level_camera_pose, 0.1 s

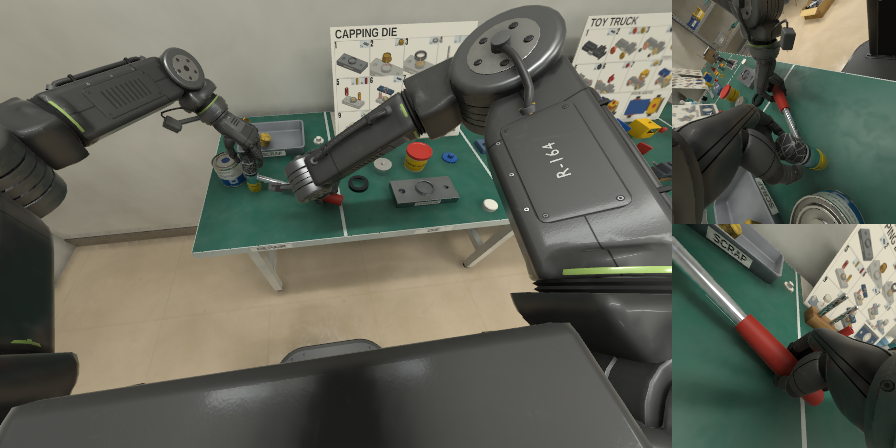R -39 473 388, 0 100 0, 23 0 97, 0, tips 13 33 103, 19 46 103, 5 44 104, -9 36 47, -18 35 42. L -217 387 436, -12 99 6, -98 -12 17, 27, tips 12 -12 104, 13 -67 105, 5 -37 62, -9 -34 55, -18 -33 50. Base. Camera 486, 0 84 55, 100 0 0
R490618347500600500523500597000t500500500i500500500m500500500r500500500l500500500 L446597359488599506402488517027t500500500i500500500m500500500r500500500l500500500 B500500500

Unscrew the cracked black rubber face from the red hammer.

R490618347500600500523500597001t502511496i499492498m500497498 L446597359488599506402487517020t500495500i500505500r500501500l501500499
